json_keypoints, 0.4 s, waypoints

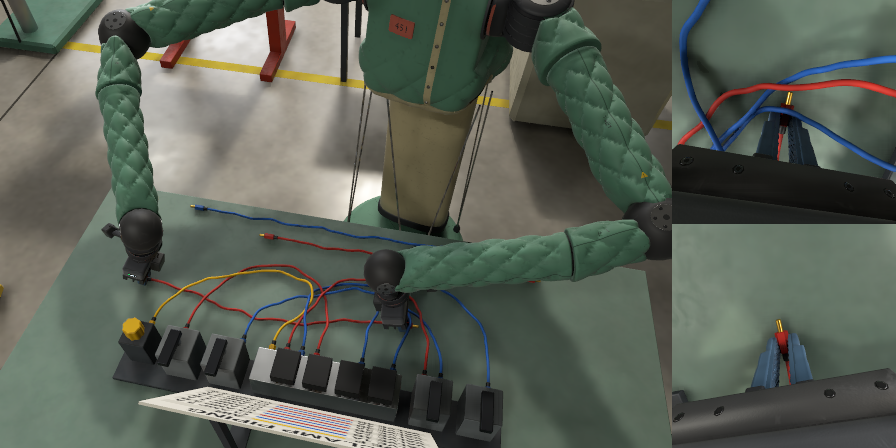R 839 -410 874, 6 -25 -97, -97 -23 0, 12. L 698 195 874, -7 25 -97, 97 26 0, 12. Base. Camera 1284 293 1991, -55 -25 -79, -41 91 0
{"right": {"points": [831.6, -380.2, 990.2, 854.0, -406.3, 874.1, 823.0, -413.4, 874.1]}, "left": {"points": [706.1, 164.7, 990.0, 713.4, 199.0, 874.2, 682.7, 190.8, 874.2]}, "base": [0.0, 0.0, 0.000]}

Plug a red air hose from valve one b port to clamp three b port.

{"right": {"points": [830.7, -375.7, 1006.8, 847.5, -403.3, 890.8, 828.0, -407.9, 890.7]}, "left": {"points": [710.3, 151.0, 992.9, 714.7, 184.9, 877.2, 689.2, 178.1, 877.2]}, "base": [0.1, 0.1, 0.000]}
